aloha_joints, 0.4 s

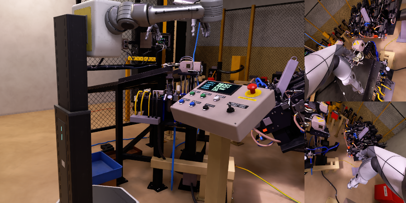R joints 72 68 -48 129 67 -93 73, 607 -216 1316, 0 0 -100, 100 0 0, 99, tips 11 6 137, 25 122 131, 7 119 135, -11 115 131. L joints 64 68 -41 126 64 -92 66, 625 254 1297, 0 0 -100, -100 0 0, 104, tips 9 10 133, 25 -112 135, 6 -113 135, -11 -113 131. Torso joints 877. Camera -591 -1315 1234, 60 77 -21, 79 -61 2
[1.119, 1.184, -0.719, 2.191, 1.121, -1.603, 1.146, 1.00, 0.009, 0.010, 0.133, 0.025, -0.112, 0.135, 0.006, -0.113, 0.135, -0.011, -0.113, 0.131, 1.265, 1.183, -0.832, 2.245, 1.177, -1.618, 1.272, 0.95, 0.011, 0.006, 0.137, 0.025, 0.122, 0.131, 0.007, 0.119, 0.135, -0.011, 0.115, 0.131, 0.877]

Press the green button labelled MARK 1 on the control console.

[1.118, 1.186, -0.717, 2.194, 1.122, -1.603, 1.147, 1.00, 0.009, 0.010, 0.133, 0.025, -0.112, 0.135, 0.006, -0.113, 0.135, -0.011, -0.113, 0.131, 1.266, 1.183, -0.831, 2.248, 1.178, -1.620, 1.275, 0.37, 0.030, 0.102, 0.104, 0.029, 0.153, 0.107, 0.005, 0.162, 0.114, -0.019, 0.155, 0.108, 0.877]
